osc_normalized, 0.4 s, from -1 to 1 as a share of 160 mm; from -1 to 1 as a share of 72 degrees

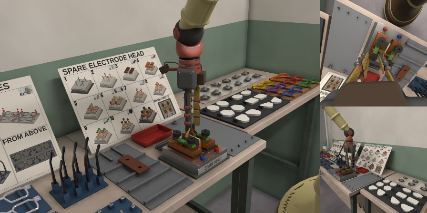R 625 79 924, 0 0 -100, -79 61 0, 32. Base. Camera -192 401 1342, 89 -25 -38, -29 -96 -5

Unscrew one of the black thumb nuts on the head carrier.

[0.000, 0.000, 0.000, -0.001, 0.003, -0.295, 0.77, 0.000, 0.000, 0.000]
